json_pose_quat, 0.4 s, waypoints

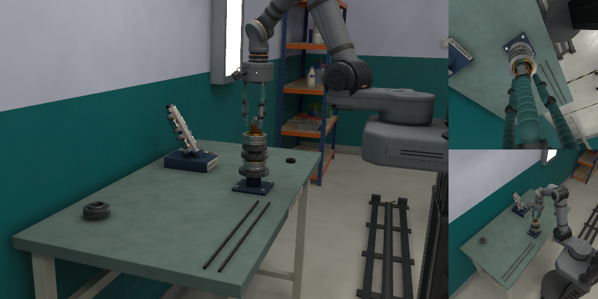R 510 -130 230, 0 0 -100, -98 -18 0, 47. Base. Camera 116 1285 516, 32 -91 -25, -94 -34 2
{"arm": {"position": [0.510, -0.130, 0.230], "rotation": [0.002, -0.767, 0.641, 0.000], "gripper": 0.047}, "base": [0.000, 0.000, 0.000]}

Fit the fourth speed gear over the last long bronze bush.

{"arm": {"position": [0.510, -0.130, 0.241], "gripper": 0.048}}
